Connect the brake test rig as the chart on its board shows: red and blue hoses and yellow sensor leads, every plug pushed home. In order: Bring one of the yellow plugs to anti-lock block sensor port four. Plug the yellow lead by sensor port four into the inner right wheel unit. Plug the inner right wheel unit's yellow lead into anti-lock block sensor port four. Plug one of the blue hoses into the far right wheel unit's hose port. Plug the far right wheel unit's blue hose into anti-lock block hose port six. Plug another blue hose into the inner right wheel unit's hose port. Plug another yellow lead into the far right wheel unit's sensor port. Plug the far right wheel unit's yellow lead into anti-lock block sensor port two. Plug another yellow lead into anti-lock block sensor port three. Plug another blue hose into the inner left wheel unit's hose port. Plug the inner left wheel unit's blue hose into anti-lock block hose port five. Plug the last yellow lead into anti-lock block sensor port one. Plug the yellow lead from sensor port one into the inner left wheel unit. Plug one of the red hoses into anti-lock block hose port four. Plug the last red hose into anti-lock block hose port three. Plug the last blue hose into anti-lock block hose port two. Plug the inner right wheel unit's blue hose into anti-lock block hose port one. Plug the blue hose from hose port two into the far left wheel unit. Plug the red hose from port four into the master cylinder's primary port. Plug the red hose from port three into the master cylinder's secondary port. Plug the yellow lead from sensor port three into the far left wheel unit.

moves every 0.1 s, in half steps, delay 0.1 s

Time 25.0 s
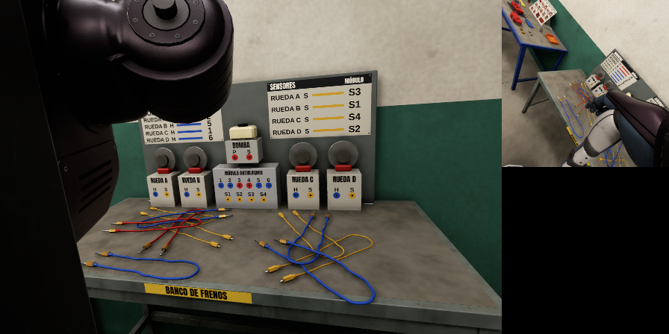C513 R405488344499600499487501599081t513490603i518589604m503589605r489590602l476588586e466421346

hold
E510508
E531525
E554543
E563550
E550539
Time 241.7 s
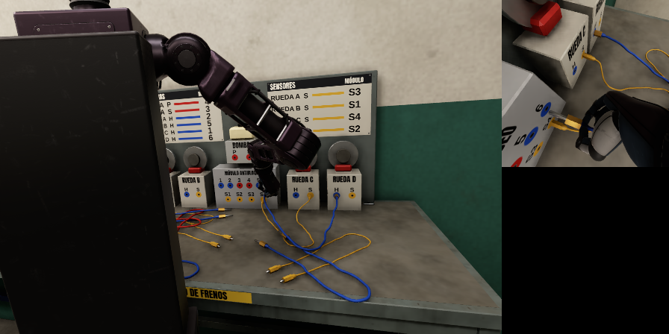C513 R509582498460573555577559477000t514530591i516547592m506538553r492536547l482535543e527528417

hold
hold
R498498501501502502500
R499498502500504506500
R499500502
R499500502
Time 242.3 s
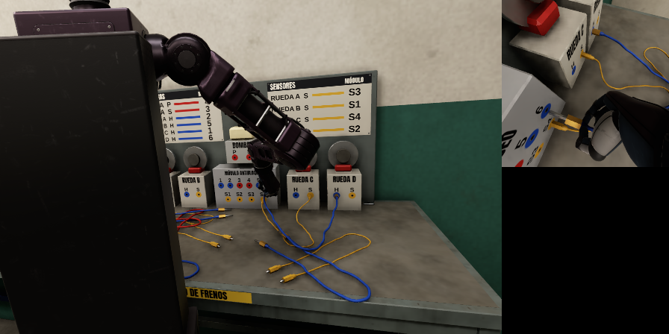C513 R509583498460573555575560474000t514530591i516547592m506538553r492536547l482535543e527528417

R499498502
R499498504
hold
R499500502
R499500502
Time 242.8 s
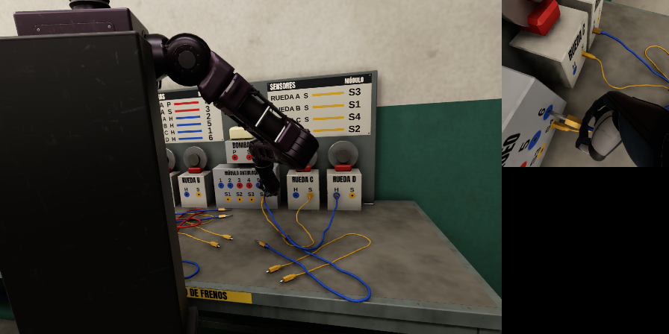C513 R509583499460573555575561474000t514530591i516547592m506538553r492536547l482535543e527528418

hold
R499498502
R499498502
R499500502
R501500502
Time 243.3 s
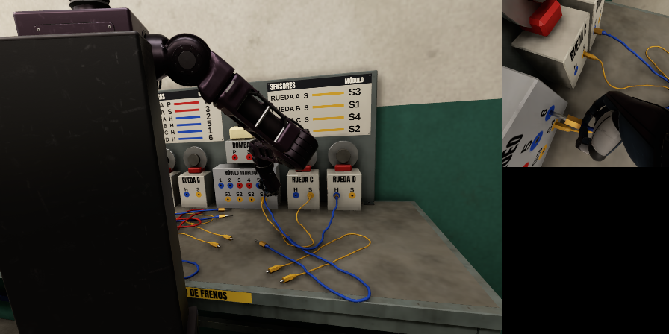C513 R509583500460573555575561474000t514530591i516547592m506538553r492536547l482535543e526528419

R501498502
R501498502
R499498504
R499500504
R499498504
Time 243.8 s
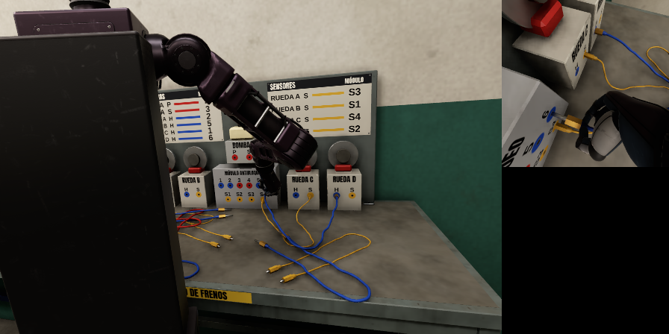C513 R510583501460573555575561474000t514530591i516547592m506538553r492536547l482535543e526528419

R499498504
R499498504
R499500504
R498500507t502509496i501492496
R498500509t502510495i501491495
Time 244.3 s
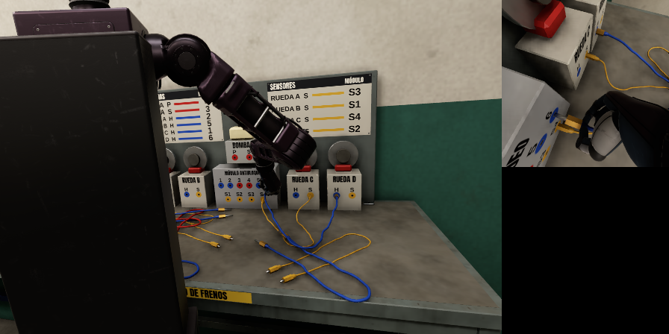C513 R510582502460573555575561474000t513530591i516547592m506538553r492536547l482535543e525529420

R498500501t503512494i502489494
hold
hold
hold
hold
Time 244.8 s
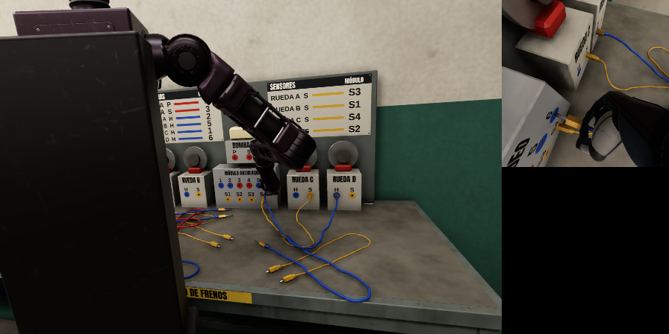C513 R510582502460573555575561474000t513530591i515547592m506538553r492536547l482535543e525529420

hold
R499500504t502508496i501492496
R500500508t503510495i502491495
R501500510t503512494i502489494
Rt504513493i503488493
Rt503515492i502486491
Rt503516490i502485490
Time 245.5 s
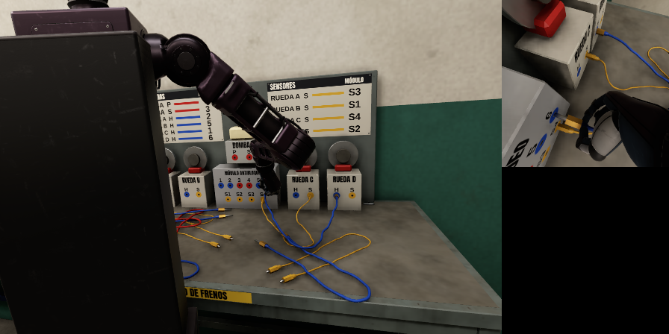C513 R510583502460573555575561473000t513530591i517547592m506538553r492536547l482535543e525529421

hold
hold
R499498513t504516491
R502498516
hold
hold
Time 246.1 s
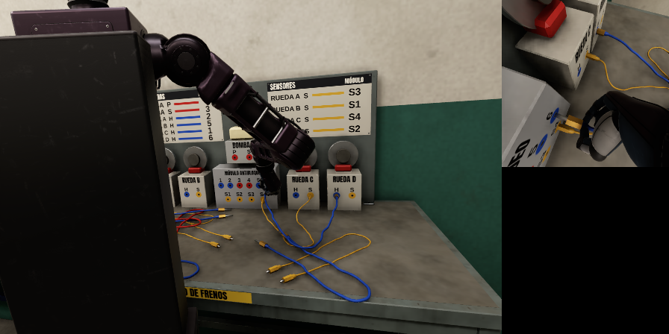C513 R510583502460573555575561473000t512530591i516547592m506538553r492536547l482535543e525529421

R500498516
hold
hold
R501498518
R501498520
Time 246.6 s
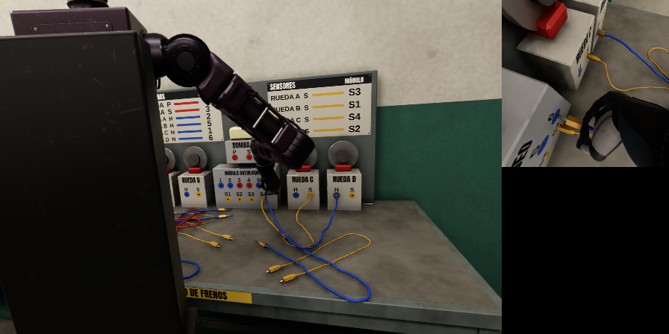C513 R510582502460573555575561473000t512530590i516547592m506538553r492536547l482535543e525529421

hold
R500500516
hold
hold
hold
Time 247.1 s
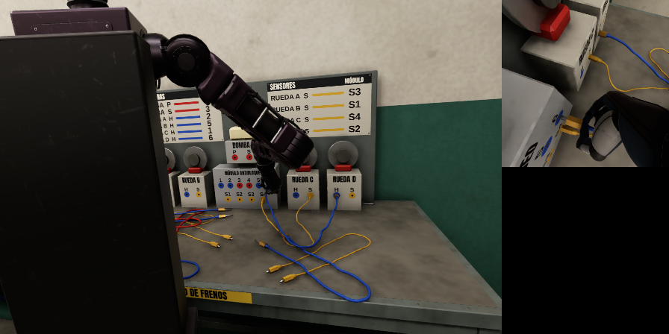C513 R511582504460573555575561473000t513530590i516547592m506538553r492536547l482535543e524529422

R500500516
R501498518
hold
R501500518
hold
hold
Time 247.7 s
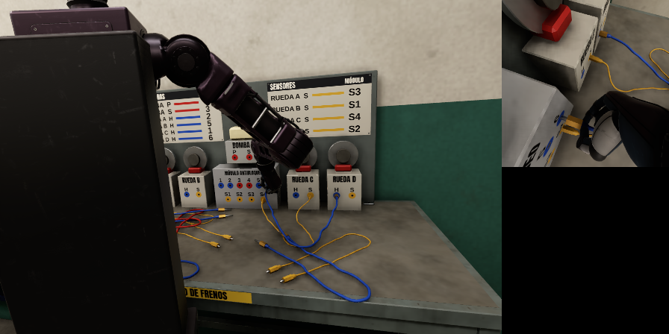C513 R511582504460573555575561473000t513530590i516547592m506538553r492536547l482535543e524529423

hold
R501498520
R502498522
R502498522
hold
hold
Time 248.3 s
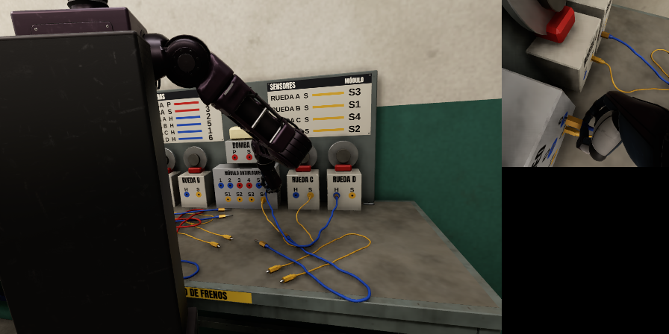C513 R511582506460573555575561473000t513530590i516547592m506538553r492536547l482535543e524529424

hold
hold
R500498515
R498498517
hold
hold
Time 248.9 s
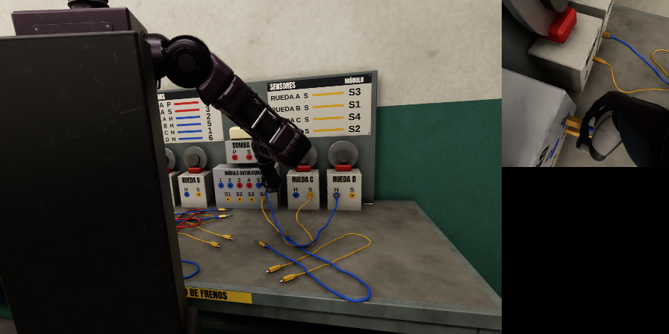C513 R511581507460573555575561473000t513531590i516547592m506538553r492536547l482535543e523529425

hold
hold
hold
R497498513
R498496515e505490511
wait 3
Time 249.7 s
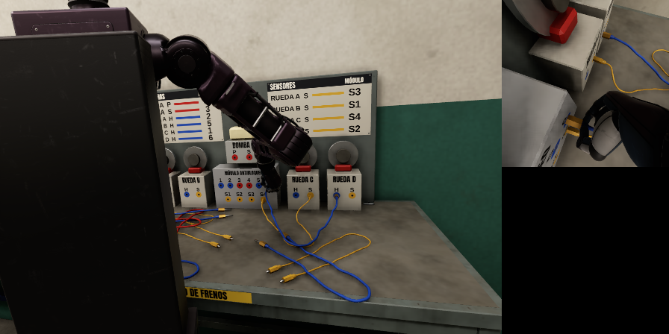C513 R511581507460573555575561473000t513531590i516547592m506538553r492536547l482535543e524528425

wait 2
R499498511
R498498507
R497498503
R496498499
R495500495
hold
